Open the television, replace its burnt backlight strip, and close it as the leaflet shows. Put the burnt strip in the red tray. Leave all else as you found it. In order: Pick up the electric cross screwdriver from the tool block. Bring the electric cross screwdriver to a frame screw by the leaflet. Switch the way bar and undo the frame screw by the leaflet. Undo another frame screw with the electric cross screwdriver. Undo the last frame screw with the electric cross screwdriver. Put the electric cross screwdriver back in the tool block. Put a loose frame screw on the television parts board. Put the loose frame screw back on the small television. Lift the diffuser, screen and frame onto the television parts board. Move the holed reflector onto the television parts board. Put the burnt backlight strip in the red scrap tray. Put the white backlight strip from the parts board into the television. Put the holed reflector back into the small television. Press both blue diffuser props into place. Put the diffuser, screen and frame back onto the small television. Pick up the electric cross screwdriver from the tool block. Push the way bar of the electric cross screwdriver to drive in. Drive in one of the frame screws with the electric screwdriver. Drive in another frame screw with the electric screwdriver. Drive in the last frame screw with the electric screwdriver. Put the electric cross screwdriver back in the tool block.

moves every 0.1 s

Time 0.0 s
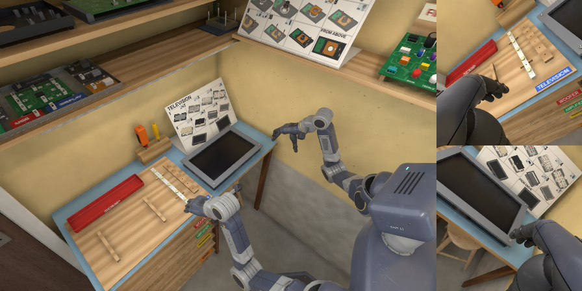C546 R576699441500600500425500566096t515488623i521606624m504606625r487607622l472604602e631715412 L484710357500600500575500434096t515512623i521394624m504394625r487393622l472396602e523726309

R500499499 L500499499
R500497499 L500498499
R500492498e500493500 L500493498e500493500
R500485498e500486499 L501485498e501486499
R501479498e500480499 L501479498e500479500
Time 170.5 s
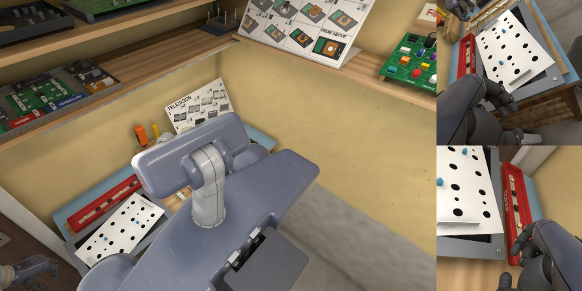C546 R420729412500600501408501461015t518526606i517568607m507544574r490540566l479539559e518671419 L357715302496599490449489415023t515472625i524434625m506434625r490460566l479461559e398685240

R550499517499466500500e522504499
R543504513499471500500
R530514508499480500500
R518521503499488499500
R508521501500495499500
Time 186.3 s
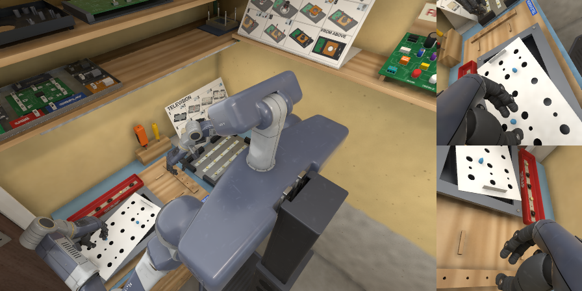C546 R449722418508599507409510461019t515529625i524564626m506563625r490540566l479539559e541670452 L387715334496599489449489415023t515472625i524434625m506434625r490460566l479461559e428685273

R455499458499472499500t500502500i500499500m500499500r500501500l500501500e435493484 L496502494t500494498i500502499m500502499
R455500458499472499500r500500501l500500501 L490505489500501501500t499497500i500503500m500503500
R456501459499473499500r500500501 L484508483t500495499i500502500m500502499
R459502461500475499500t500499500 L482511481500501501500t500492498i499503500m500504499r500500497l500500498
R467505467500482500500 L485514484t500501500i500499500m500499500r500500501l501500500
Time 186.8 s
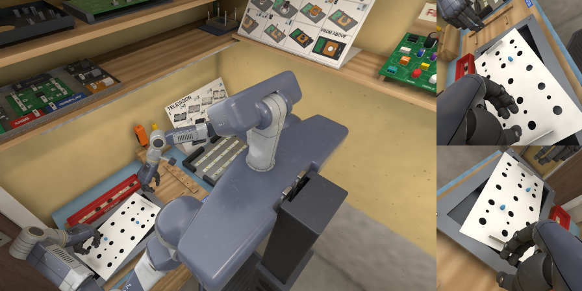C546 R424722396508599510440512421016t515531625i524563626m506562625r490540566l478539560e507667437 L380719328495599490448489415013t515466624i524438625m506437624r490460565l479461559e428684273

R476507474500490500500e468496470 L490515489500501501500t500498500i500501500m500501500r500500499
R484507484e480497479 L497513495t500505501i500499500m500499501r500500502l500500501
R491505490e489499487 L501509499500500501500t500503501
R497503496 L502504500
R500501499500500501500 L501500500
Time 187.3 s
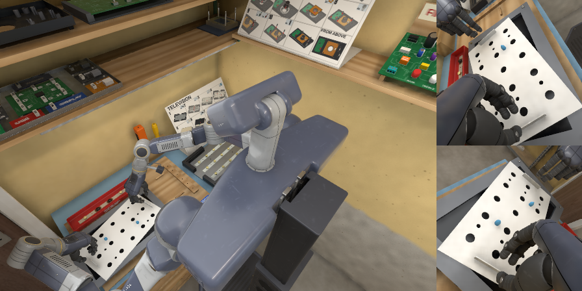C546 R415726387507599510447513416016t515531624i524563626m506562625r490540566l478539560e496666427 L377726325494599490448488416016t515469624i523437625m506437625r490460566l479461559e428685273

L501499500
hold
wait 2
R502499501
L502498501
hold
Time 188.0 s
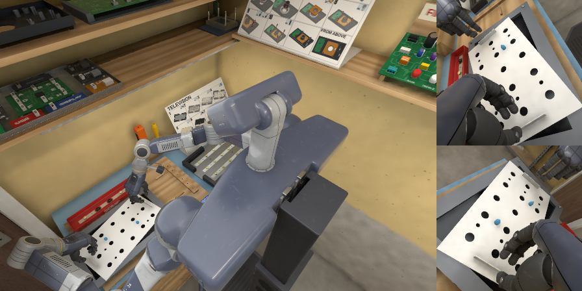C546 R415726387507599510447512416016t515531624i524563626m506562625r490540566l478539560e497666428 L377726325494599490448488416017t515469624i523437625m506437625r490460566l479461559e428685273

R502499500
hold
hold
R502505499 L502504499
R502513499 L503512498
R503519498 L503518497
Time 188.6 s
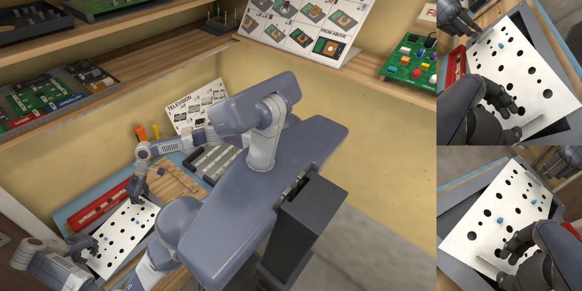C546 R415730387506599510447512416016t515531624i524563626m506562625r490540566l478539560e497668427 L378729325494599490448488416017t515469624i523437625m506437625r490460566l479461559e429686273

R503521498 L503521497
R503519499 L502519498
R502514499t500501500i500498500m500499500 L501514499t500499500i500499500m500501500e501501500
R502508500t500505500i500494500m500495500 L501507500t500494500i500503500m500505500
R502505501 L501502499
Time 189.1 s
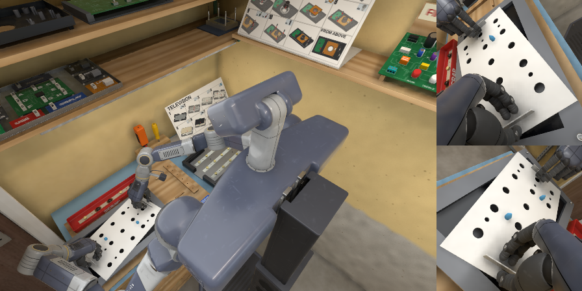C546 R415737386506599510447512416011t515534624i524559626m506560625r490540566l478539560e497672425 L378737324494599490448488416012t515466625i523438625m506440625r490460566l479461559e431688274

Rt500505500i500494500m500495500 L501501500t500495500m500505500
Rt500505500i500494500m500495500 Lt500495500i500503501m500505500
Rt500505500i500495500m500495500 Lt500495500i500503501m500505500
Rt500505500i500496500m500495500 Lt500495500i500504501m500505500
Rt500503499i500498499m500499499 Lt500500499i500506500m500505500
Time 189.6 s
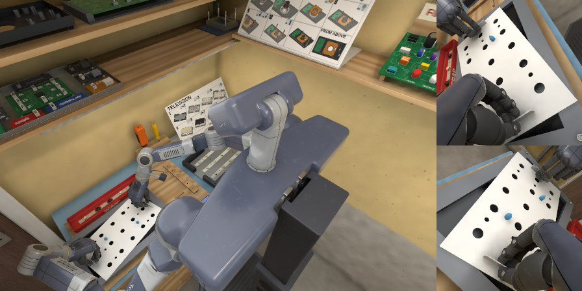C546 R415737386506599510447511416000t515538625i524552626m506553626r490540566l478539560e497672424 L378737324494599490448488416001t515461625i523444626m506447626r490460566l479461559e430688274

Rt500508497i499496498m500498498r500500498l501500498 Li500506500m500501500
Rt501513494i498494497m500496496r500500497l501500497 Lt500494498i500501499m500502499
Rt501514494m500495497 Lt501487496i500501498m500504497r500500498l500500499
R502504502t502514495i498493498m500495498r500500497l501500497 Lt501482495i499503498m499507497r500500497l501500497
R502503502r500500497 L501499500t501483494i499504498m499507496
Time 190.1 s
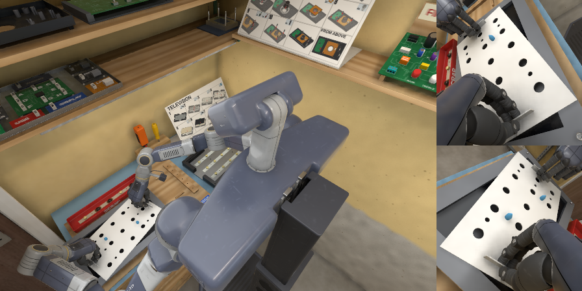C546 R416737386506599510447511416000t515539624i523551625m506552624r490540562l479539556e497672424 L378737324494599490448488416000t515459624i523446625m506447626r490460564l479461558e430688274

R502502502l501500498 L501498500i499505498m499508496r500500497
R502501503i499494497r500500497l500500498 L501496500t502485495r500500497l501500498
R502499503 L502495500l501500498
R503497502r500501497l500500498 L502494500r500500497l500500498
R503495501 L502494500m499509495r500500497l500500498
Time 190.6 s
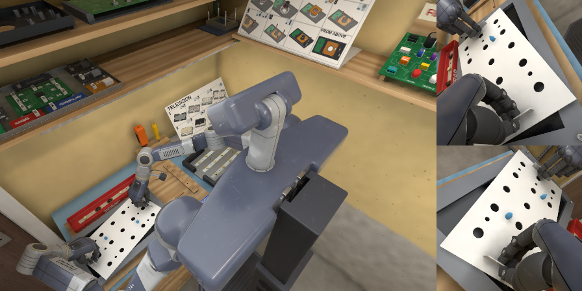C546 R416736386507599510447512416000t515540624i524552625m506552625r490540559l479539553e497672425 L378735324494599490448488416000t515458624i524446625m506446626r490460560l479461555e431688273

R502494501i498493497r500501498l500501498 L501493500
R501493500 L501493500m499510495r500499497l500499498
R501492500 L501492500
R502491500r499501499l500501499e499493502 L501491499
R502492500 L501491499t501487495r499499499l500499499
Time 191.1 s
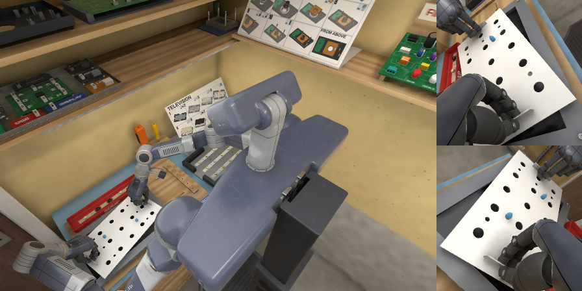C546 R416732386506599510447512416000t515540624i524552625m506553625r490541557l478541552e497670426 L378731324494599490448488416000t515458624i524446625m506446626r490459557l479460552e430687273

R502494501 L501493500
R502496501i498492497r500502499l500501499
L501498500r500498499l500499499
hold
hold
R503500501 L502499501
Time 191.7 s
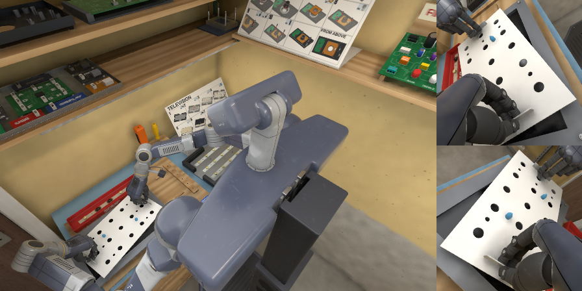C546 R416731386506599510447512416000t515540624i523552625m506553625r490543556l478542550e497669427 L378730324494599490448488416000t515458624i524446625m506446626r490457556l478458551e430686273

R508500506 L507499506
R514500513 L513498513500501501500
R522500520 L520498520
R528500525500501500500e525504523 L525499526500501500500
R534499532500502500500e532504527 L530500532
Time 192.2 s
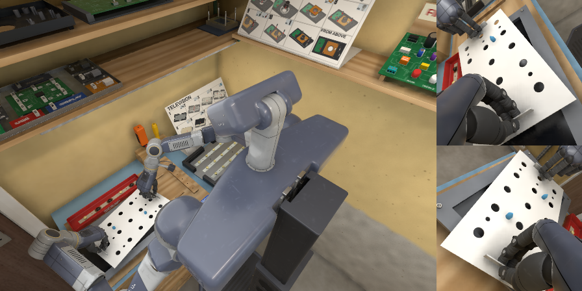C546 R426731396506599510446512416000t515540624i523552625m506553625r490543556l478542550e506671435 L387730334493599490446488416000t515458624i524446625m506446626r490457556l478458551e432690274

R538498537e538505527 L535500538500501500500
R540499539500501499500e540504524 L537501540500502500500
R540499539500502499500 L537502540
R541500540 L537502540500501500500e501508515
R542500541500501499500 L537501541500502500500t502487495m499511494e498506516
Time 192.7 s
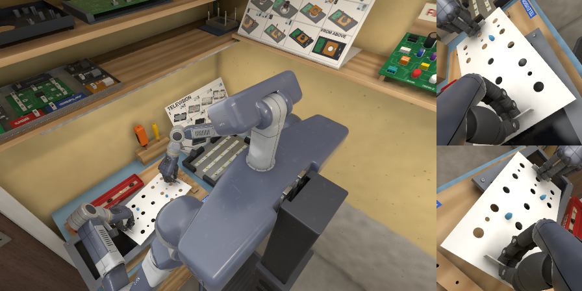C546 R447731417506599510444512418000t515540624i524553625m507553625r490543556l478542550e529674447 L406731356493599490444488418000t515458624i524445625m506446626r490457556l478458551e435696281

R542500542500502499500 L538500542e496506520
R540500542 L539500543500501500500e495505523
R540501541501501499500 L538499542501502500500
R541501539501502499500e537499503 L537499541
R541500538e537498501 L537499540500501500500
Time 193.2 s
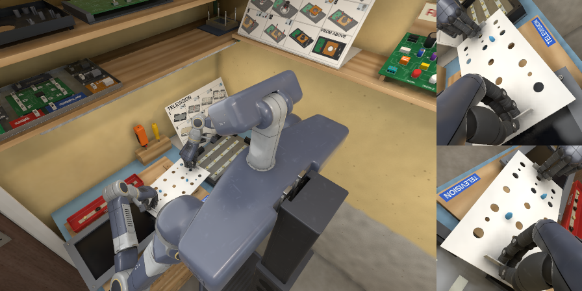C546 R469732439507599510441512420000t515540624i524553625m507553625r490543556l478542550e552675450 L426731379493599491441488420000t515458624i524446625m505446625r490457556l478458551e433699293

R541499537500501500500e534497500 L538500540500502500500
R540499538500502500500e530497498 L537500541
R539500539501502499500e526496498 L536500542501501499500
R539500540e522495498 L537501542501501499500
R540500539500501499500e520495497 L537502541500502500500
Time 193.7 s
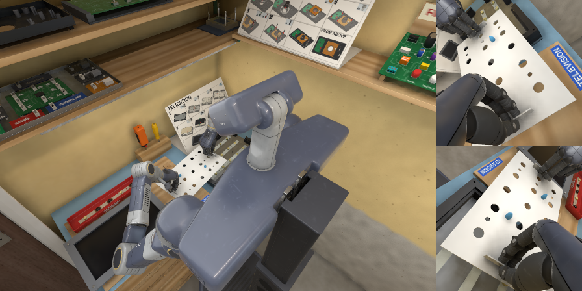C546 R490732460507599510439512422000t515540624i524553625m507553625r490543556l478542550e569674449 L446731402494599491439489422000t515458624i524446625m505446625r490457556l478458551e428697312

R541500538500502499500e518494497 L537501541
R541500538501502499500e516494498 L537501541501501500500
R540500539501502500500e511493500 L538500541501501500500
R538499539e506492501 L537499540501502500500
R536499535500501499500e502491503 L534499538
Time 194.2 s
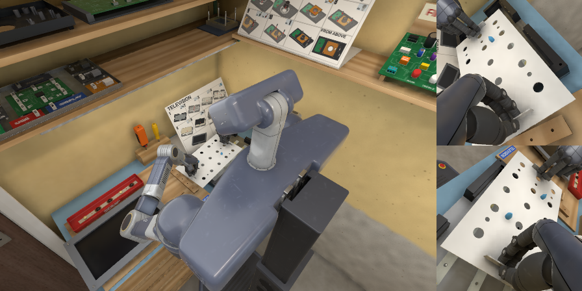C546 R512732482508599509437512424000t515540624i523553625m507553625r490543556l478542550e577670448 L466732424493599491436488424000t515458624i524446625m505446625r490457556l478458551e430691336

R533499531501502499500e500492504 L530501534501501500500
R528499526e499493503 L525501528501501500500
R523499520 L521501522
R516504514 L515505516
R510509509 L510510510
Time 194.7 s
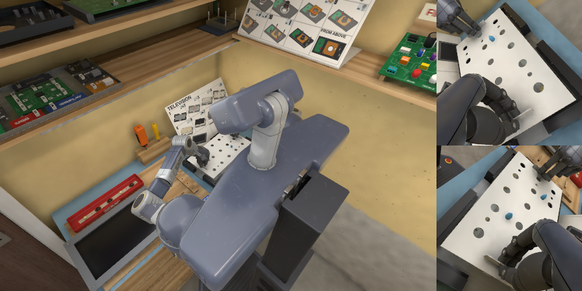C546 R525734494508599510435513425000t515540624i523553625m507553625r490543556l478542550e577667449 L478734438493599491435489425000t515458624i524446625m505446625r490457556l478458551e437686351

R504511504500501499500 L504512504
R501510500 L501511500
R500505499 L500506498
hold
hold
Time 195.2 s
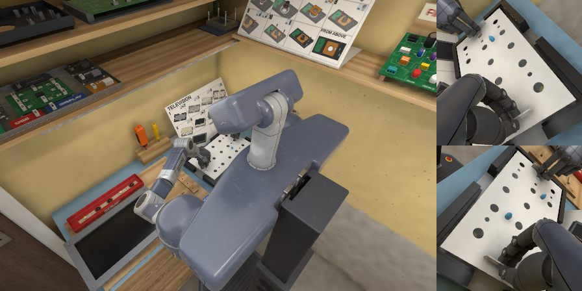C546 R526737495509599509435513425000t515540624i523553625m507553625r490543556l478542550e575669449 L478737439493599492435489425000t515458624i524446625m505446625r490457556l478458551e439687352

hold
R501504498 L500504499500501500500
R502508497 L500508498
R501510497 L501510498
R501508498 L500508499
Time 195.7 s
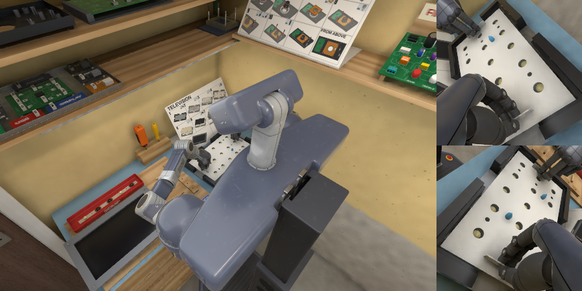C546 R526741494509599509435513425000t515540624i523553625m507553625r490543556l478542550e575670449 L479741439493599491435489425000t515459624i524446625m505446625r490457556l478458551e440688352

R500504499 L500504499
Lt501487495i498506498
R500499498
hold
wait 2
R499499498 L500500498
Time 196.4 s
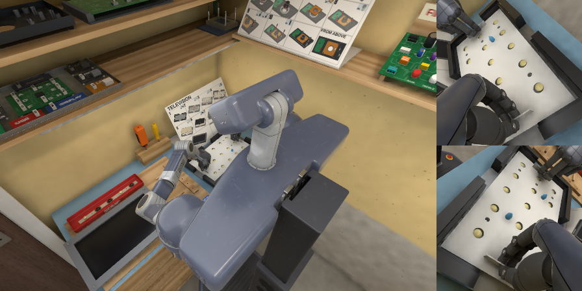C546 R526742494509599509435513425000t515540624i523553625m507553625r490543556l478542550e574671449 L479742439493599492434489425000t515459624i523446625m505447625r490457556l478458551e440689351

R499498497 L499500497
R499498497
Rt503513495m499496498
hold
hold
L501499498500500499500
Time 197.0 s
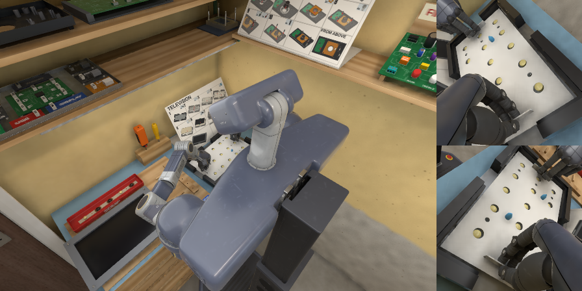C546 R526742494509599509435513425000t516540624i523552625m506553625r490543556l478542550e574671449 L478742438493599492434489425000t515459624i523446625m505447625r490457556l478458551e440689351

R501499499499500499500 L501498499499500499500
R502499499 L501498499
L501498499
R501499499500500500500
hold
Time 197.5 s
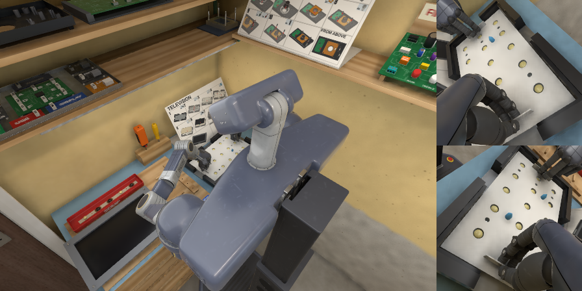C546 R526742494510599508435512425000t516540624i523552625m506553625r490543556l478542550e574671449 L479741438494599491434489425000t515459624i523446625m505447625r490457556l478458551e440689352

hold
R500500499t502513495i498491496m500497499 L500501499499500500500
R500502500500500499500 L500503499
R500503500 L500503499
R500502499 L499502498500499499500
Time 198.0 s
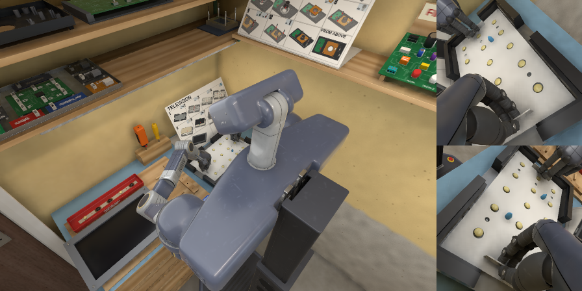C546 R526743495510599508435513425000t516540624i524552625m506553625r490543556l478542550e572671449 L479743439494599490434488426000t515459624i523446625m505447625r490457556l478458551e441688352

L500502498
R500500498 L500502498
hold
hold
hold
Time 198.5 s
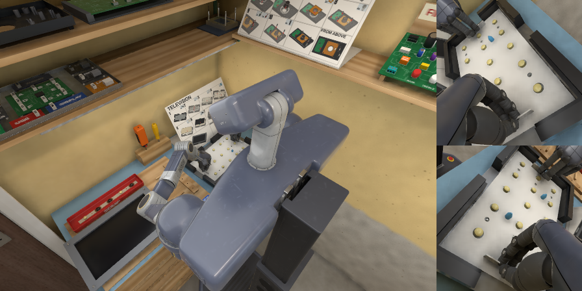C546 R526743495510599508435513425000t516543623i523550624m506552625r490543556l478542550e572671449 L479743439495599489435489425000t515457624i522448624m505449624r490457556l478458551e441689352

Rt500510496m500495497 Lt500489496
Rt500509497 Li500503499
Rt500505498i499496498m500497498 Lt500493498i500501500m501505498
R501497499t500501500i500499500m500499500 L500498498t500498500i500501500m500501500
R501497499t500499500i500502500m500502501 L500497498t500501500i500499500m500499500
Rt500498500i500503500m500503501 Lt500502500i500498500m499498500
Rt500497499i500503499m500504500 Lt500503499i500497499m499496499
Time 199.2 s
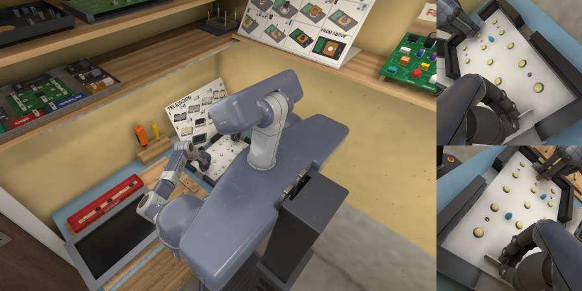C546 R526743495510599508435513425000t516541624i523553625m506554625r490543556l478542550e572671449 L479743438495599489435489425000t515459624i523447624m505447625r490457556l478458551e441689352

Rt500494500i500507500m500507500r500499501l500499501 Lt500507500i500493500m500493500r500501501l500501501
R500494499t500488500i501513500m500510500r500499502l500499503 L501495499t500513499i501486500m500489500r500500503
R500486498t499490501i500511501m500509500r500497506l500499504 L501486499t500511500i501489501m501491501r500501505l501502506
R499481494t499502501i500498501m500496500r500498510l501498508e508492501 L502481504t500497500i501501501m501503501r500502509l501502508
R495485485t499504501i500498501m500496500e513496497 L506485514501500501500t500495501i500502501m501503501
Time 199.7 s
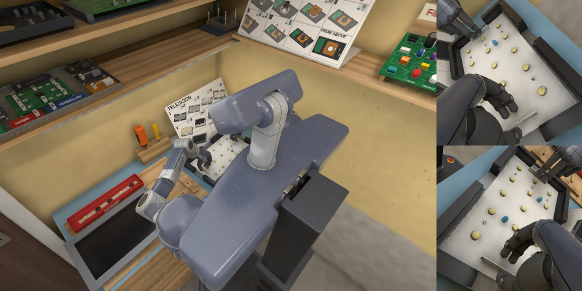C546 R526738494510599508435513425018t515531624i524564625m506563625r490540562l478540555e575669449 L479738439495599490435489425019t515470624i524435625m505437625r490458561l479460556e440687353

R491491475500500501500t500505500i500495500e516503493 L510491523i500504500m501504500
R488496468500499502500t500503500i500496500m500498500r500500501e517508490 L513497530501500501500t500496500i500505500m501504500
R487499465t501504498i499497499m500498499r500500499e515509489 L514500533501499501500
R488500466500500501500t500501500i500498500m500499500r500499500e513509489 L514501532501499502500i500505500m500503500
R490501472t500501500i500499500 L511501527t500496499i499501499m499502499
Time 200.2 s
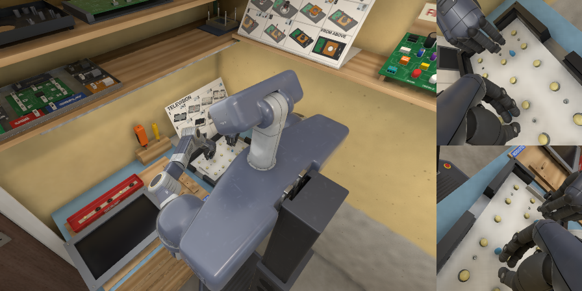C546 R520736478508599509435512425004t515538623i523558625m506557624r490540566l479539559e584673444 L486737456493599490436487425004t515462624i524443625m507444625r490460566l479461559e452678368

R494505482500500501500t500504499i500497499m500498499r500500498l500500498 L507505515t500499500i500502500
R497507491t500503501i500495500m500496501r500501500l500500501 L503507506t500496500i500504500m500505500
R498506496l500500501 L500506501
R500504499t500501501i500497501m500497501r500500501 L499504499t500496500i500505500
R500504499i500499500 L500504498t500496499i499503499m500501499r500500499
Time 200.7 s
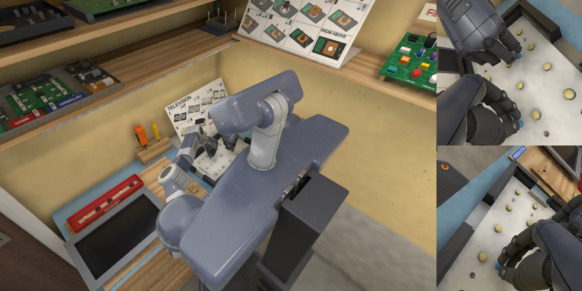C546 R518739474508599509435512425000t515540625i524553626m506554626r490541566l479539560e585675442 L488740461492599490436488424000t515459624i524447626m506448626r490460566l479461559e459675372

R500503498t500506498i499497499m500496498r500500499l500500499 L500503498t501492498i499504499m500503498r500500497l500500497
R500502498t500508497i499496498m500496498r500500497l501500497 L500503497
R500502499 L500503498t501495498r500500497
R500502499t500504499i500498499r500500497 Lt500497499r500500497l501499498
R500501498t500501500r500500497l500500497 L501502498t500497499l501499498
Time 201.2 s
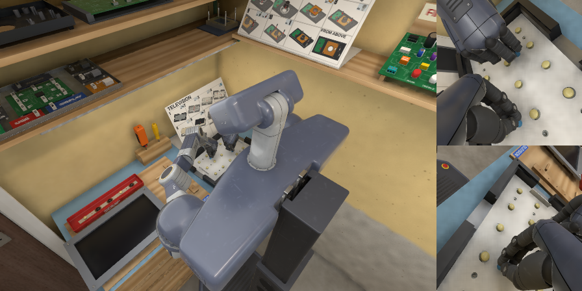C546 R518741474508599509435512425000t515546623i524551625m506550624r490540563l479539557e584676442 L488741461492599491436488424000t516455623i523450625m506451624r490459562l479461556e459675372

Rt500500501i500499500m500500501 Lt500496499r500500497l500499498
Rt500501500r500501498l500501498 Li499503499r500499498l500500498
R500501499t500502499i499498499m500499500r500501498l500501499 Lt500495498r500499498l500499498
Rt500504499i499496499l500501499 L500502497500500500500r500499498
Rr500501498l500501499 Ll500499499
